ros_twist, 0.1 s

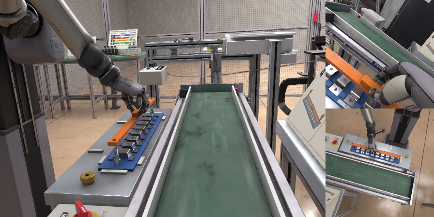R 449 -199 923, 0 29 -96, 100 -1 0, 11, tips 13 27 104, 20 51 105, 5 51 105, -8 36 47. Base. Camera 656 -964 1138, -16 95 -26, 99 15 -5

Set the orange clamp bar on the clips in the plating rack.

twist: {linear: {x: 0.002, y: -0.001, z: -0.014}, angular: {x: 0.12, y: -0.01, z: 0.09}}
gripper: {position: 0.000}
thumb: {thumb_x: 0.000, thumb_y: 0.000, thumb_z: 0.000}
index: {index_x: 0.000, index_y: 0.000, index_z: 0.000}
middle: {middle_x: 0.000, middle_y: 0.000, middle_z: 0.000}
ring: {ring_x: 0.000, ring_y: 0.000, ring_z: 0.000}
cmd_vel: {linear: {x: 0.000, y: 0.000}, angular: {z: 0.00}}
